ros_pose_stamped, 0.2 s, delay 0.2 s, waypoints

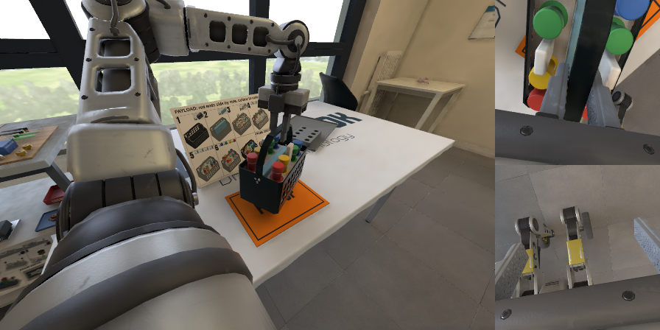R 352 -198 1047, 0 0 -100, 0 -100 0, 110. L 379 382 990, 0 0 -100, 42 -91 0, 19. Base. Head 58 36. Camera 87 75 1192, 43 69 -59, 85 -53 0
right_pose: {position: {x: 0.3515, y: -0.1978, z: 1.0469}, orientation: {x: 1.000, y: 0.000, z: 0.000, w: 0.000}}
right_gripper: {position: 0.1100}
left_pose: {position: {x: 0.3794, y: 0.3823, z: 0.9900}, orientation: {x: 0.977, y: 0.215, z: -0.001, w: 0.002}}
left_gripper: {position: 0.0190}
base: {forward: 0.0000, left: 0.0000, turn_left: 0.000}
head: {pan: 1.012, tilt: 0.627}

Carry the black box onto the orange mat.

right_pose: {position: {x: 0.3509, y: -0.1982, z: 1.0470}, orientation: {x: 1.000, y: 0.000, z: 0.000, w: 0.000}}
left_pose: {position: {x: 0.3805, y: 0.3729, z: 0.9869}, orientation: {x: 0.987, y: 0.162, z: -0.001, w: 0.002}}
left_gripper: {position: 0.0000}
base: {forward: 0.0002, left: 0.0000, turn_left: 0.000}
head: {pan: 1.010, tilt: 0.627}
